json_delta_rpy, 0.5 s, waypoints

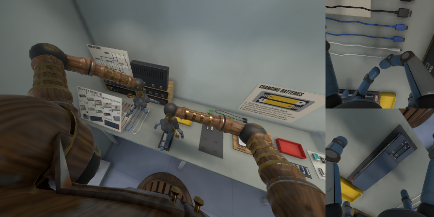R 476 116 65, 0 0 -100, 0 100 0, 195, tips 0 -111 179, 146 0 158, 0 109 179, -146 0 158. L 594 382 79, -1 0 -100, 64 77 -1, 7, tips 0 13 163, 146 0 158, 0 -13 163, -146 0 158. Base. Head 20 52. Camera 108 29 838, 58 21 -79, 34 -94 0

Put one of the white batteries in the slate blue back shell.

{"right": {"position": {"x": 9.0, "y": -19.4, "z": 10.9}, "rotation": {"roll": -0.1, "pitch": 0.1, "yaw": 6.2}, "grip": 0.98, "thumb": {"thumb_x": 0.0, "thumb_y": 6.9, "thumb_z": 0.0}, "index": {"index_x": 1.0, "index_y": 0.0, "index_z": 0.0}, "middle": {"middle_x": 0.0, "middle_y": -4.9, "middle_z": -0.1}, "ring": {"ring_x": 0.0, "ring_y": 0.0, "ring_z": -1.0}}, "left": {"position": {"x": 0.0, "y": 0.0, "z": -0.3}, "grip": 0.04, "thumb": {"thumb_x": 0.0, "thumb_y": 0.1, "thumb_z": 0.0}, "index": {"index_x": -0.1, "index_y": 0.0, "index_z": 0.2}, "middle": {"middle_x": 0.0, "middle_y": -0.1, "middle_z": 0.0}, "ring": {"ring_x": 0.8, "ring_y": 0.0, "ring_z": 0.6}}, "head": {"pan": -0.1, "tilt": 0.0}}
